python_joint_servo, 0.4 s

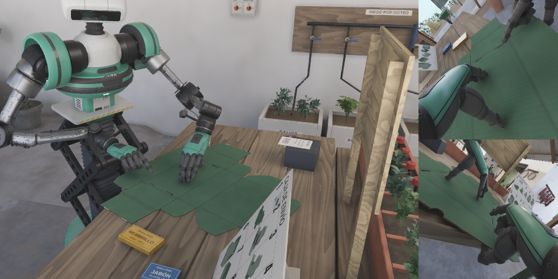R joints -10 40 -38 134 -39 -52 66, 390 -108 786, 48 5 -87, 87 9 48, 44, tips 16 17 107, 18 108 123, 6 44 74, -10 41 66, -21 39 59. L joints 47 20 -42 84 64 -74 -43, 523 15 796, 1 -1 -100, -19 98 -1, 96, tips 16 12 123, 21 -106 124, 4 -106 125, -13 -107 122, -28 -104 102. Torso joints 231. Base. Camera 1288 -780 1406, -60 69 -41, 76 65 0
right.servo_j([-0.180, 0.706, -0.664, 2.336, -0.689, -0.909, 1.148])
right.gripper.move(0.044)
right.move_thumb(0.016, 0.017, 0.107)
right.move_index(0.018, 0.108, 0.123)
right.move_middle(0.006, 0.044, 0.074)
right.move_ring(-0.010, 0.041, 0.066)
right.move_little(-0.021, 0.039, 0.059)
left.servo_j([0.822, 0.348, -0.730, 1.461, 1.121, -1.287, -0.755])
left.gripper.move(0.096)
left.move_thumb(0.016, 0.012, 0.123)
left.move_index(0.021, -0.106, 0.124)
left.move_middle(0.004, -0.106, 0.125)
left.move_ring(-0.013, -0.107, 0.122)
left.move_little(-0.028, -0.104, 0.102)
torso.move(0.231)
base.move(0.000, 0.000, 0.000)

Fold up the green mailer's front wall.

right.servo_j([-0.108, 0.725, -0.663, 2.397, -0.534, -1.006, 1.055])
right.gripper.move(0.043)
left.servo_j([0.827, 0.342, -0.739, 1.447, 1.113, -1.291, -0.751])
left.move_middle(0.003, -0.108, 0.125)
base.move(0.000, 0.000, -0.001)
